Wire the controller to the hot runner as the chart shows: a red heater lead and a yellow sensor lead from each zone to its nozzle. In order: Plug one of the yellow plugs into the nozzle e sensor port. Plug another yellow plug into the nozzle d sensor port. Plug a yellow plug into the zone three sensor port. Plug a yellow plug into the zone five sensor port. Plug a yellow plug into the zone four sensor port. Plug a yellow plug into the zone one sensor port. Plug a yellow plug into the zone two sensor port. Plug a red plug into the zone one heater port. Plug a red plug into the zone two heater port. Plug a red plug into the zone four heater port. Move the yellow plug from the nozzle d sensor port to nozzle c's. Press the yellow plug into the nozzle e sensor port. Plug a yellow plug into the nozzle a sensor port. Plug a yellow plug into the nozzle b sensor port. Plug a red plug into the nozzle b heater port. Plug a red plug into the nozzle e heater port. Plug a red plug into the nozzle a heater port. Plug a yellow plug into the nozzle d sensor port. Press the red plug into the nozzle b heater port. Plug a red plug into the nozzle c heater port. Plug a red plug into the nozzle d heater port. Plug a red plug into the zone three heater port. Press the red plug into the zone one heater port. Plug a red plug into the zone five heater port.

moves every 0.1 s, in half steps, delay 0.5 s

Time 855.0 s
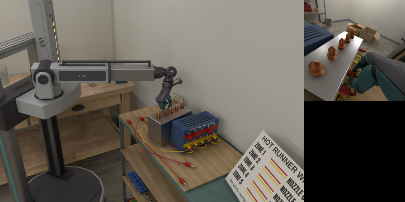C529 R529728636530593481424512436001t515534620i515568623m507532573r493528566l483531558e508678662

R494492506t501499500i500501500r500501503l500501502
R484478516m500501502l500501502
R476472525500496500500l500500503
R473476530499490502500m500501501
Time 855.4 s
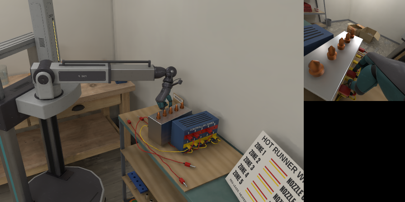C529 R529728636530593481424512436008t514528621i515568623m507534582r492530573l482532565e508678662

R472486527498482503500l500500501
R475494519498476503500
R477498516497472505500
R478500514495470504500
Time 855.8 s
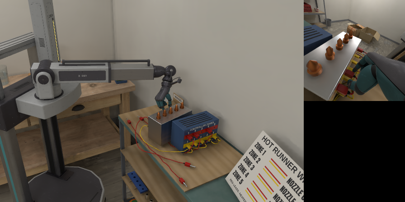C529 R527726638530593481424512436010t515527622i515568623m506536586r492531577l482533569e506676664

R479500513495470504500
R480500508497470505500
R483500503497472505500
R486500500497472505500
